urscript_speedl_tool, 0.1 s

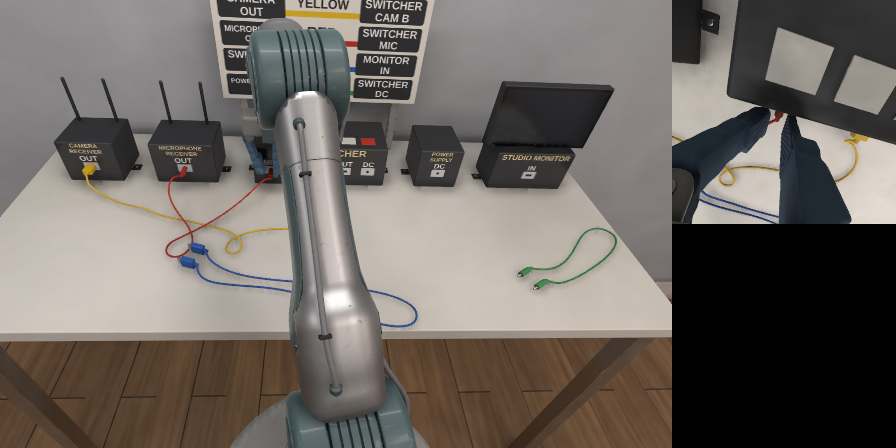R -118 569 796, 0 100 0, 100 0 4, 19. Base. Camera 637, 4 68 73, 100 -5 0

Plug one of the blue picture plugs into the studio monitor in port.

speedl(in_tool([-0.041, 0.007, -0.037, 0.00, 0.00, 0.00]), a=5)
rq_move(201)
set_base([0.000, 0.000, 0.00])
